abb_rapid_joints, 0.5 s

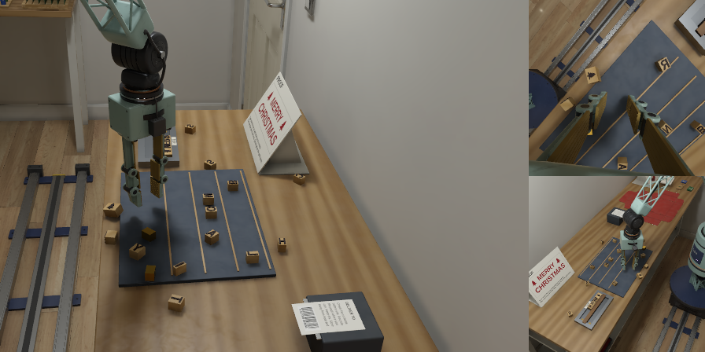R joints -7 32 112 0 34 -68, 731 89 68, 3 1 -100, 97 -26 2, 46. Torso joints 6. Base. Camera -185 -690 820, 77 40 -51, 50 -86 7
MoveAbsJ [-7.1,32.1,111.9,0.4,34.4,-68.3], vmax, fine, tool0;
g_MoveTo 45.5;
Set_torso [6.0];
Set_base [0.0,0.0,0.0];

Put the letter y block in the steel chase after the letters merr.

MoveAbsJ [-1.5,25.3,127.2,-0.7,27.6,-87.7], vmax, fine, tool0;
Set_base [0.1,0.1,0.0];
